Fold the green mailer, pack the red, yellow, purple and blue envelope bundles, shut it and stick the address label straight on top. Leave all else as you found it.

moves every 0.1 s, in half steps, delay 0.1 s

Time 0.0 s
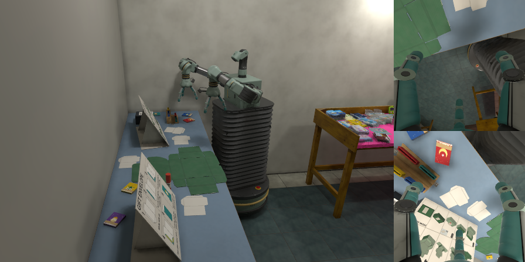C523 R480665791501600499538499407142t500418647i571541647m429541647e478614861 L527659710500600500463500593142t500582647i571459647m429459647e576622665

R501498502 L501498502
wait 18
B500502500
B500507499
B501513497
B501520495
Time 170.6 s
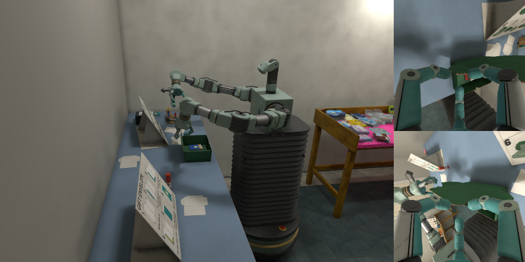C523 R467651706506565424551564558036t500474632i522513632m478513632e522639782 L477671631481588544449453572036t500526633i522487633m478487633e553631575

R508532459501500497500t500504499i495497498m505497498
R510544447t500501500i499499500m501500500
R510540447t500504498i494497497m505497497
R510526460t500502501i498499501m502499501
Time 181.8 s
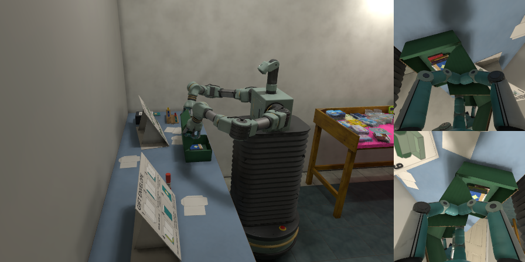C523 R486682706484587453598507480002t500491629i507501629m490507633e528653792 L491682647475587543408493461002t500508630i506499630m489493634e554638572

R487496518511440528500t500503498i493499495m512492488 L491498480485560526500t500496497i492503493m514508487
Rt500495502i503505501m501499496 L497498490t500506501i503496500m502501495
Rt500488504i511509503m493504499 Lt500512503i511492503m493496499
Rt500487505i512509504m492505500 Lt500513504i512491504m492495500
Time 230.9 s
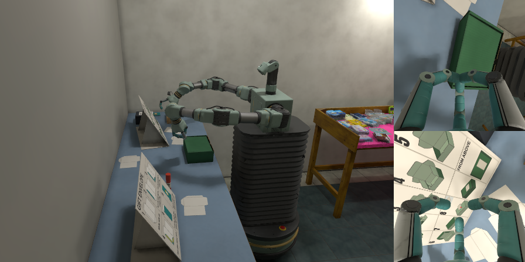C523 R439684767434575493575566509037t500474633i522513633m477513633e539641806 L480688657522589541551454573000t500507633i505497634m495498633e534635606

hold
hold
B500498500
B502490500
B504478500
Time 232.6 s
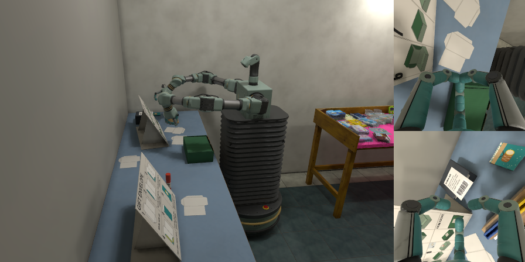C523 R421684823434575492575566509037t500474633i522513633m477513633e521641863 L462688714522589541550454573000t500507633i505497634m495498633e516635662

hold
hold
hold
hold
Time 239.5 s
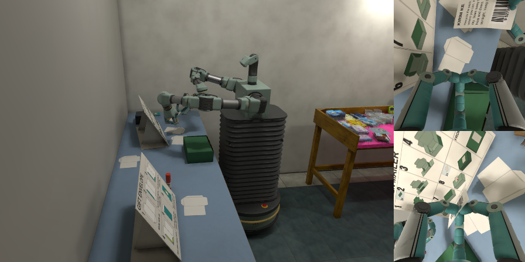C523 R469683751427567490566574510001t500490631i507504631m493504631e500626827 L462688717522589541550454573000t500507633i505497634m495498633e515635666

R543502415e502452387
R524500453e506470435
R511500483e503488476
hold
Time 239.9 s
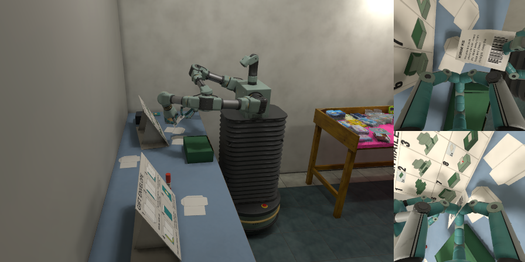C523 R476684736427567490566574510001t500490631i507504631m493504631e500616804 L462688716521588541550454573000t500507633i505497634m495498633e515635666

hold
hold
hold
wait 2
R502496504
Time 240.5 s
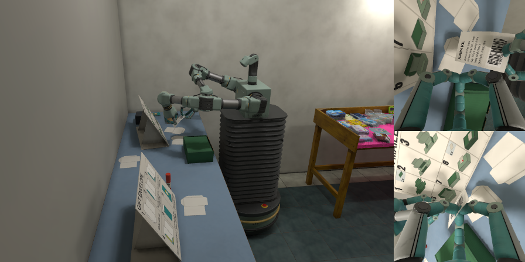C523 R476684736427567490567574510001t500490631i507504631m493504631e500615803 L462688716522589541550454573000t500507633i505497634m495498633e515635666

R501496506
hold
hold
R503498501
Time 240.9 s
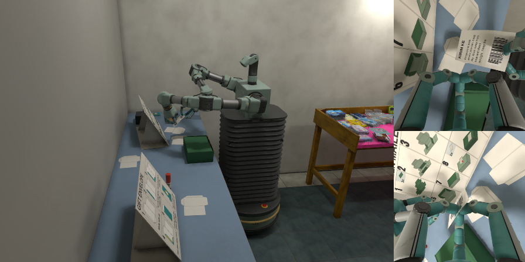C523 R476684737427567490567574510001t500490631i507504631m493504631e500615804 L462688716521589541550454573000t500507633i505497634m495498633e515635666

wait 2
B498506500
B495518500
B491531500
B488543501
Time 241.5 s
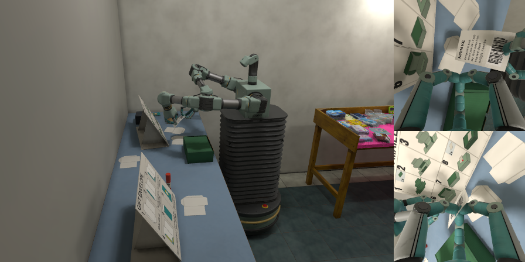C523 R476684736427567489567574509001t500490631i507504631m493504631e501615801 L462688715522589541550454573000t500507633i505497634m495498633e517635663

B486552502
B484559501
B482562501
B482563501
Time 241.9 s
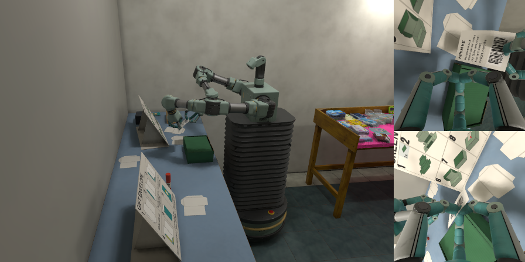C523 R486683714427567490566574510001t500490631i507504631m493504631e510615781 L472688693521589541550454573000t500507633i505497634m495498633e525635643

B483561502
B485556502
B487547501
B489537501
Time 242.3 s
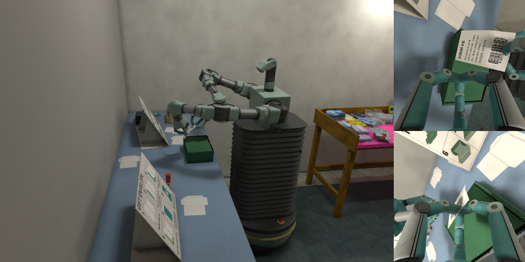C523 R496683689427567489566574511001t500490631i507504631m493504631e520615757 L483688669521588542550454573000t500507633i505497634m495498633e536635619

B493525500
B497512500
hold
hold
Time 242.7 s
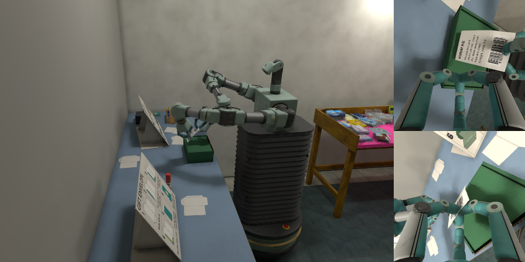C523 R501683678427567490566574511001t500490631i507504631m493504631e525616747 L487688658521588542550454573000t500507633i505497634m495498633e541635609

hold
hold
hold
hold
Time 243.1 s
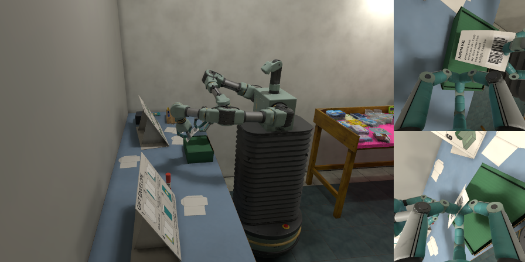C523 R501684679427567489567574510001t500490631i507504631m493504631e525615746 L487688659521589541549454574000t500507633i505497634m495498633e541635608

hold
hold
R512512509500502500500
R523526517e497508495
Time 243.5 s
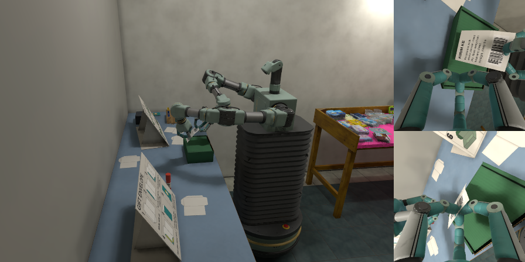C523 R501684679427567489567574510001t500490631i507504631m493504631e525615746 L487688658521589541550454574000t500507633i505497634m495498633e541635608

R527536517500502500500e500502487 L505498504
R525538516500502500500e499504482 L505502513
R526538511 L509512538
R530542509 L512524564
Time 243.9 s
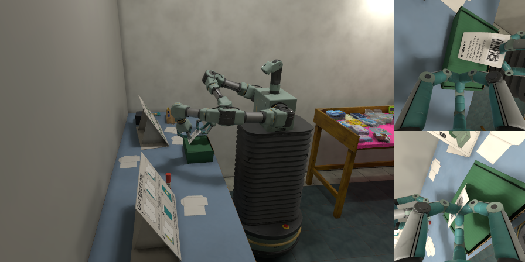C523 R504689681427567490567574510001t500490631i507504631m493504631e525615744 L487688659521589541550454574000t500507633i505497634m495498633e541636608

R531544503501500502500e499506457 L511530574
R528546505499500503500e513484436 L506532570
R523544501498500505500e525462416 L504526557
R518540504e531462415 L503522544
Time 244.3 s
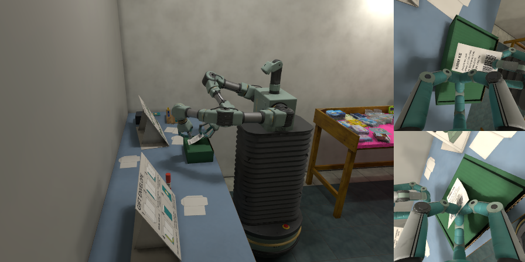C523 R509697682426567490566574509001t500490631i507504631m493504631e525616737 L488693670521589541550454574000t500507633i505497634m495498633e539639613

R513526502e522476440 L504514528
R506510503501500502500e511490471
hold
hold
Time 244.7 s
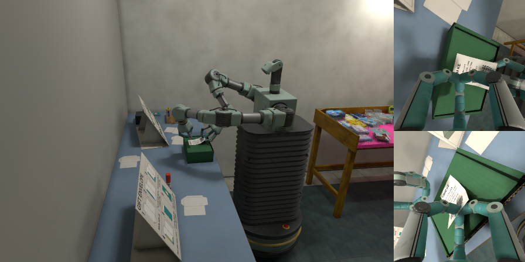C523 R511702683425565490564576509001t500490631i507504631m493504631e529610725 L488696675521589541550454573000t500507633i505497634m495498633e538641617

Rt500503498i496498498m504498498
hold
hold
L506510519
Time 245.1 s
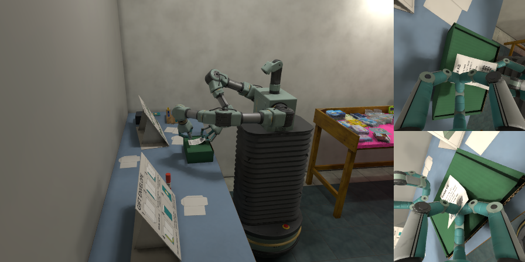C523 R511702683425565490564576509001t500490631i507504631m493504631e530610725 L488696676521589541550454574000t500507633i505497634m495498633e538641617

L508522539
L510534556
L510534556
L509534541
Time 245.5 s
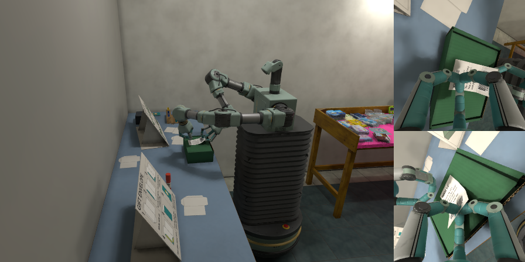C523 R511702683425565490564576509001t500490631i507504631m493504631e529610725 L489699681521589541550454573000t500507633i505497634m495498633e537643620

Rt500504498 L505532522
L502530508
L501526502
Ri496498498 L501518502
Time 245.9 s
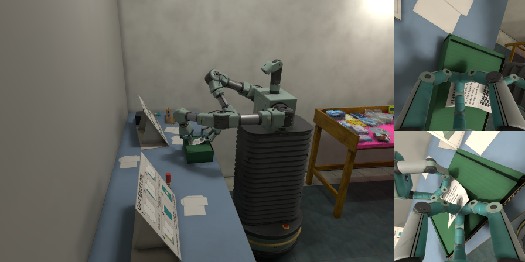C523 R511702683425565490564576509000t500491631i506504631m493504631e529610725 L489706686521589541550454574000t500507633i505497634m495498633e536647623

Rt500503498i497498498m503498498
Rt500501499i499499499m501499499
R504498500t500499500i501500500m499500500
Rt500498500i502501500m498501500
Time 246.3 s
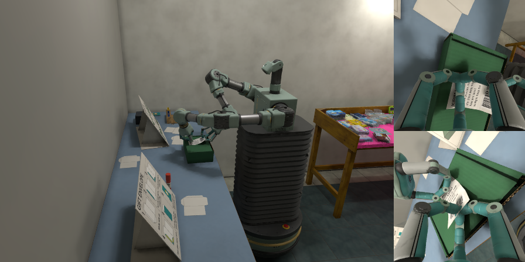C523 R511702683425565490564576509000t500491632i506504631m494504632e529611725 L489706686521589541549454574000t500507633i505498633m495499633e536648624

R507496501t500497500i503502500m497502500
R514496501t500496500i504502500m496502500
R522496502t500489501i511506500m487507500
R529496503499500498500t500488501i512506501m483509499
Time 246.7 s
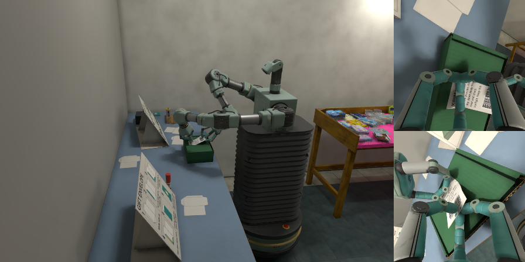C523 R512702683425565490564576509007t500487632i510506631m492506632e529610725 L489706686521589541549454574000t500507633i505498633m495499633e536647624

R536494503500498496500i509505501m485508498
R548492504502496487500i505503501m491506497
R549490507503496480500m499501500e503488521
R535492506502498483500m504498501
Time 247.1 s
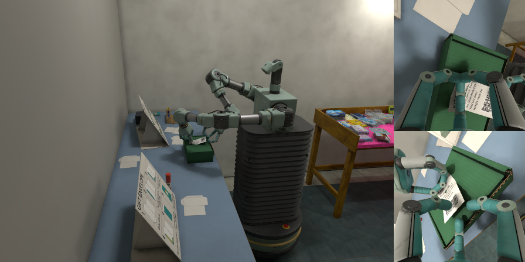C523 R517702683426567490566574510036t500476633i521512632m474515632e530610724 L489706686521589541549454574000t500508633i505498633m495499633e536648624

hold
hold
R502498499
hold
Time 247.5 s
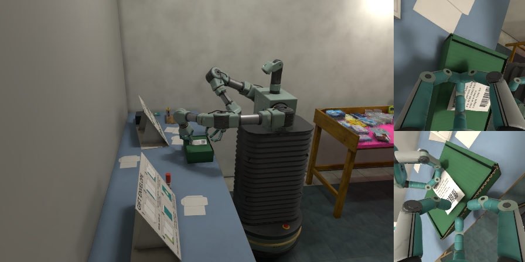C523 R522701684432572490571569511035t500475633i521512632m478513633e530608726 L489706686521589541549454574000t500508633i505498633m495499633e536648625

R499496498502500499500t500495500i504502500m497502500
R490482482513500500500t500491503i509505504m492505504
R479466466524502498500t500496501i503502500m497502500
R471460452529502498500t500495502i508505506m492505506
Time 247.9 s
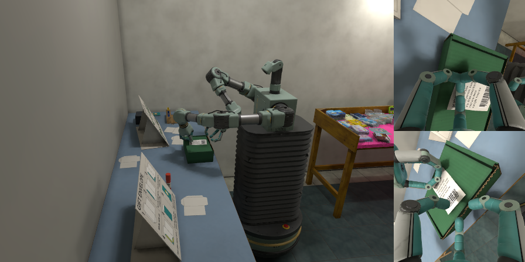C523 R521701684432573491572569513042t500471634i525514633m475514634e531607726 L489706686521589541549454574000t500508633i505498633m495499633e536648625

R466466450526502497500t500493507i508505509m491505509
R461486458517500498500t500491509i508505509
R458502468
R468516483504500500500
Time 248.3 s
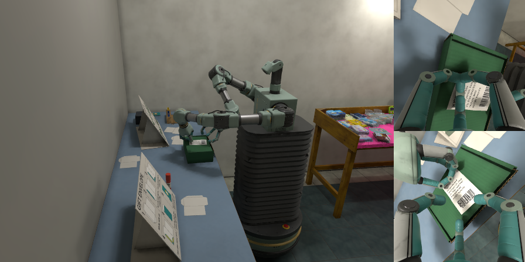C523 R516695676433574503573565522063t500462641i535520642m465520643e535603720 L489706686521589541549454574000t500508633i505498633m495499633e536648625

R481522494t500496502
R492518502t500499500
R494514510
R496506514t500501499
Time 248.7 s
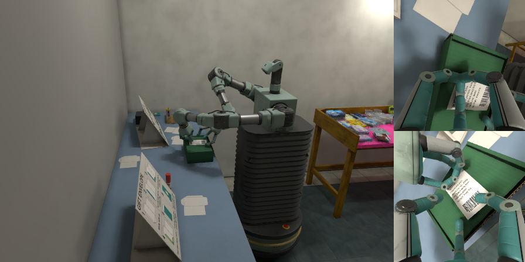C523 R511699673433574505573564524068t500458645i536521644m464521644e534606718 L489706686521589541549454574000t500508633i505498633m495499633e536647625

R496504518
R498500517
R498500517
R500498516
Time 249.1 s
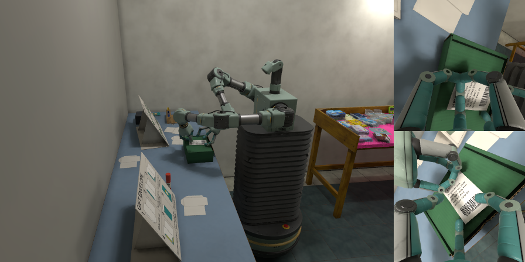C523 R511700676433574505573565523067t500459644i536521644m464521644e533607720 L489706686521589541549454574000t500508633i505498633m495499633e536648625

R499498514
R498498513
R499498510500500500500m505500499
Rm507499499
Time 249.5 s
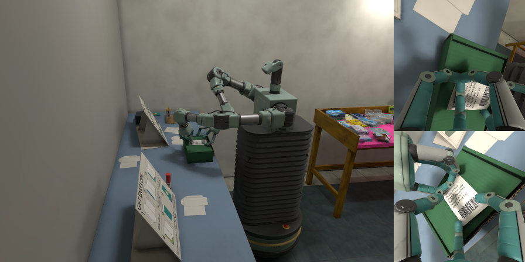C523 R510700678433574504573565523070t500459644i536521644m459521644e532607722 L489706686521589541549454574000t500508633i505498633m495499633e536648625

R500498504m509499499
Rm510499499
Rm511498498
Rm512498498
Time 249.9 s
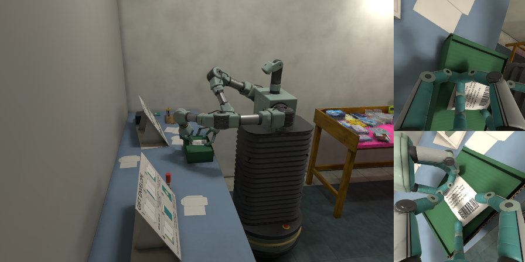C523 R510700678433574504573565523071t500459644i536521644m458522644e532607722 L489706686521589541549454574000t500508633i505498633m495499633e536648625

Rm513498498
Rm514498498 L503510501
Rm515498498 L503508501
Rm515497497 L503504501
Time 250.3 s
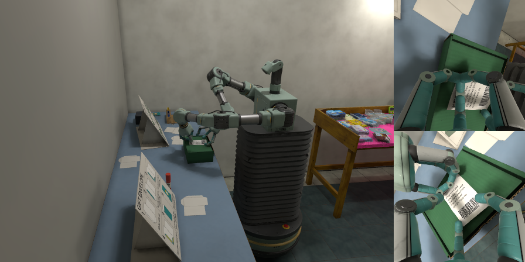C523 R510700678433574504573565523070t500459644i536521644m459522644e532607722 L489706686521589541549454574000t500508633i505498633m495499633e536648625

Rm513497497 L503502501
hold
Rm509498498
Rm504498500
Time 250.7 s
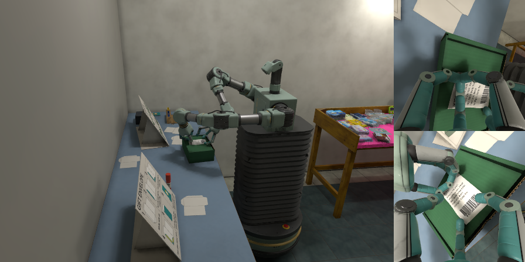C523 R510700678433574504573565523064t500459644i536521644m469521642e532607722 L489706686521589541550454574000t500508633i505498633m495499633e536647625

Rm503498500
Rm502498500
Rm501498500
Rm500498500
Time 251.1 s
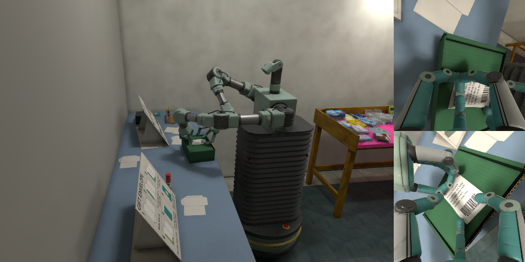C523 R510700678433574504573565523064t500459644i536521644m469521643e532607722 L489706686521589541550454574000t500507633i505498633m495499633e536647624

Rm500498500
Rm499498500
Rt500499501m498499501 L504500500
Ri501500500m497499501 L506488494
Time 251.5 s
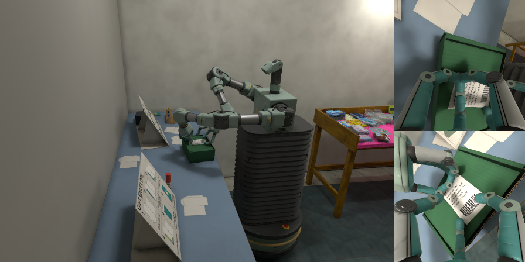C523 R510700678433574505573564523065t500459644i536521644m468521643e532607722 L489706686521589541550454574000t500507633i505498633m495499633e536647624

R502496499t500498502i502501502m496499503 L507476483500498500500
R505490497m495499503 L513474452500492500500
R508484493t500498502i502501502m494500503e504490500 L518478420501488502500
R510482492m496501501e506488499 L522488394501486502500
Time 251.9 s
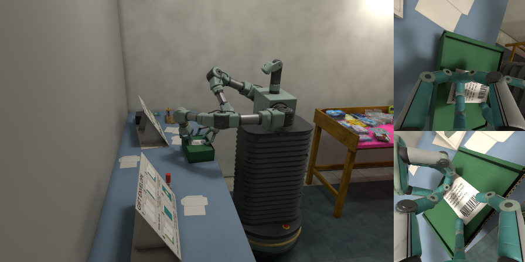C523 R510700678433574505573565523070t500457646i538522645m464520646e532606722 L489704684521589541549454574000t500507633i505498633m495499633e537646621

R506482494499500498500t500496501i503502501m497503500e504488507 L523494392502486499500
R497484504492500489500t500495500i505503500m496504499 L520504416502488499500
R486486517483502477500t500497500i503502500m498503500 L514514451
R477490529477504467500t500491500i508504500m492505500 L507522480
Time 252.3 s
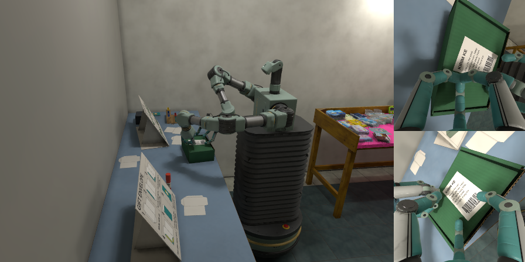C523 R511697677434575504574564523078t500453647i541524647m459523647e533604723 L492703666517588544542454578000t500507633i505498633m495499633e542645603

R475494534474504462500t500496500i503502500m497502500 L504524495
R478504523483504464500t500492500i507504500m493504500 L502518499
R484512509492502468500
R491514500498500480500
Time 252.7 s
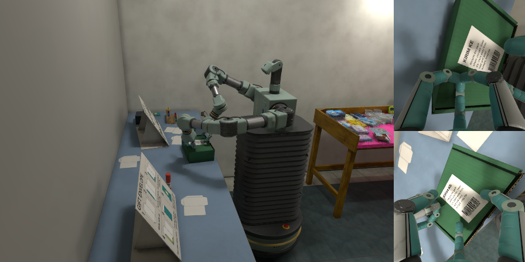C523 R507696682451587495586549514092t500446647i546527647m454527647e528608743 L493706663516588544541453578000t500507633i505498633m495499633e544647600

R496508497
L503506501
hold
R501498502500500500500
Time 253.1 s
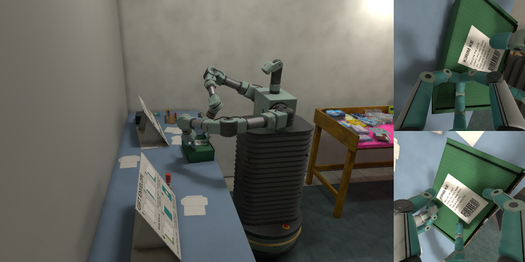C523 R506699681459591494590542513100t500442647i550529647m450529647e527611746 L493706663516588544541454578000t500507633i505498633m495499633e543647600

L503506501500500500500
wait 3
R507496492506500511500t500505500i496498500m504498500
R512494484510498522500t500507500i492495500m507496500 L504508500
R517494477515498531500i496497500m504498500
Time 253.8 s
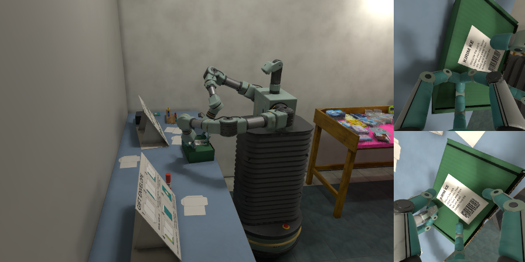C523 R506698681456590496589544514095t500445647i548528647m452528647e527610745 L493706663517589543541454579000t500507633i505498633m495499633e543647600

R519496476515498533500t500506500i494496500m506497500
R519496476515498533500t500507500 L504510498
R518496479515498531500t500507498i496498500m504498500
R515502485511498524500t500504499i496498499m504497499
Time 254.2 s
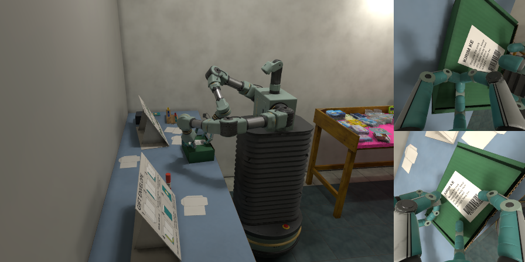C523 R509698677440580502579558520080t500453647i542524647m458524647e530606730 L493706663517589544541454578000t500507633i505498633m495499633e543647600

R510508492507498517500t500504498i496498498m504497499
R504514503i496498498m504497498e504508475
R502516508t500505498i495498500m505498500e499510489
R501512511t500500499i499499499m502499498
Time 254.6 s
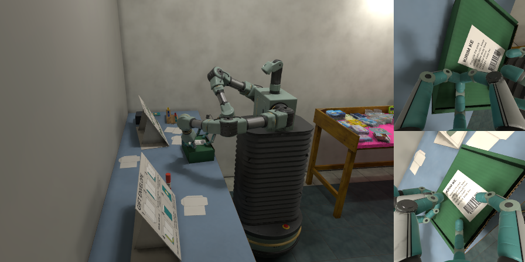C523 R510699676433574505573565523069t500458645i537521645m463521645e533606720 L493706663517588544541454578000t500507633i505498633m495499633e543647600

R500506512t500499500
R500502513i501500499m499501499
R499498514m499502500
R499498514m499502500
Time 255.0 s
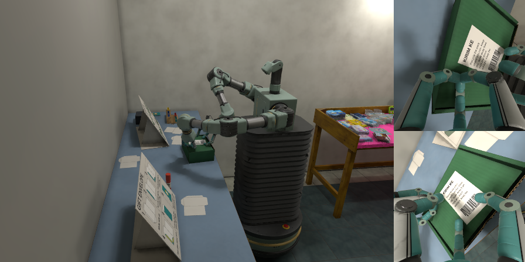C523 R510701678433574505573565523067t500458644i536521644m464519644e533607720 L493706663517589543541454578000t500507633i505498633m495499633e543647600

R497498515m499503500
R500498516
R500498516
R500498513m503503501
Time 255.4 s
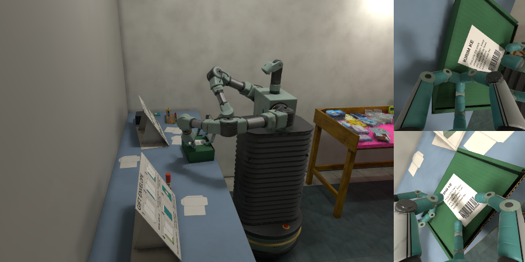C523 R509700680433574504573565523070t500458644i536521644m460520644e532606723 L493706663516588544541454578000t500507633i505498633m495499633e543647600

Rm505503500
R499500507m507503500
Rm509503500
Rm510503500
Rm511503500
Rm512503499
Rm513503499
R500498504m514503499
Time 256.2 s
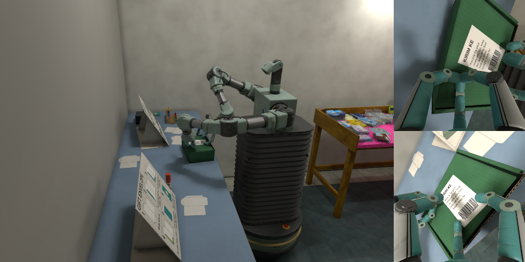C523 R509700680433574504573565523071t500458644i536521644m458520645e532606724 L493706663516588544541454578000t500507633i505498633m495499633e543647600

R500494504m515503498
R498488505m516504498
R498484505m516503498
R499482507m517502497
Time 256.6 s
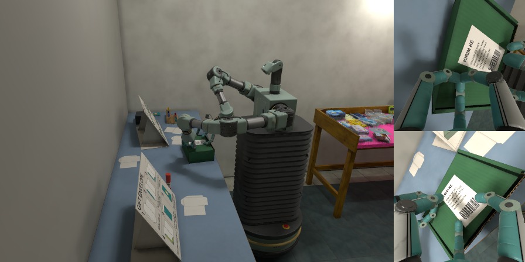C523 R509699680433574504573565522071t500458644i536521644m460523645e532606724 L493706663517588544541454578000t500508633i505498633m495499633e543647600

R501484506
Rm517500497
Rm516500497
Rm514500497
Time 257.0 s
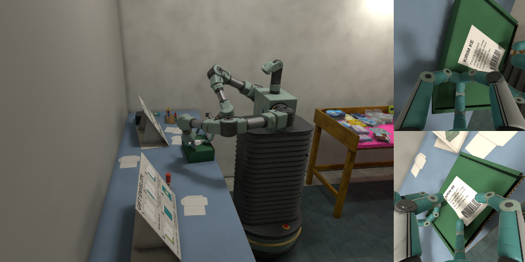C523 R509697680433574504573565522068t500458644i536521644m465522644e533604725 L493706663516588544541454578000t500508633i505498633m495499633e543647600

hold
Rm511501498
hold
Rm509501499
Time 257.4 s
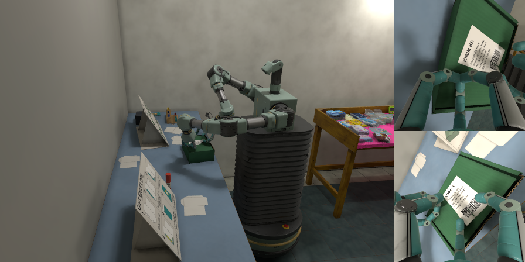C523 R509697680433574504573565522066t500458644i536521644m467521643e533604725 L493706663516588544541454578000t500508633i505498633m495499633e543647600

R498502505
R499504503m508501499
R501506497m508501500
R501506493m507501500 L504508500
R501504490m505502500 L504502500
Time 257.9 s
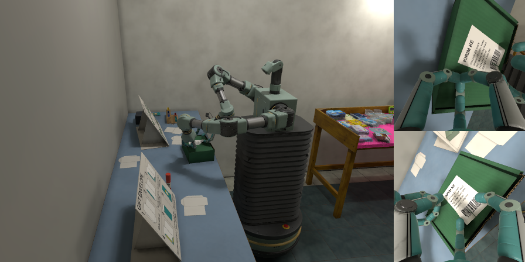C523 R509697679433574504573565523065t500458644i536521644m468520643e533604725 L493706663516589544541454578000t500508633i505498633m495499633e543647600

R502492487m503502500 L504488495
R502482487m501501500 L506474485
R501480490499500498500m500501500 L511472462
R498488496497500495500t500503497i497499497m495499501 L519480442
